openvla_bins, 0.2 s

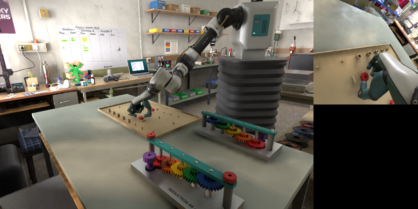R -78 64 905, 3 95 30, -98 -3 20, 21, tips 17 22 107, 17 72 108, 6 44 74, -10 40 66, -22 39 59. Base. Camera 1160, -3 -95 -30

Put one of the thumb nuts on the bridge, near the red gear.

128 131 128 128 128 128 56 128 128 128 128 128 128 128 128 128 128 128 128 128 128 128 128 128 128
